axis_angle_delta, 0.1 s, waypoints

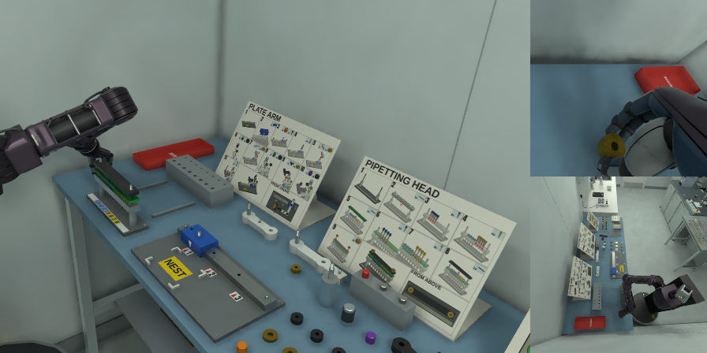R 474 9 38, 0 0 -100, 97 25 0, 20, tips 13 21 104, 21 54 106, 5 55 105, -8 35 48, -18 34 43. Base. Camera -433 -1224 800, 75 48 -45, 56 -82 7

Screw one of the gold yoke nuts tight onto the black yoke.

position: -0.1 -0.1 0.4; rotation: 0.03 0.02 1.00 1.3; gripper: 0.6; thumb: 0.2 1.3 -0.3; index: -0.1 -0.7 -0.2; middle: 0.0 -0.6 -0.2; ring: 0.0 0.0 0.0; little: 0.1 -0.2 0.2
base: 0.0 0.0 0.0
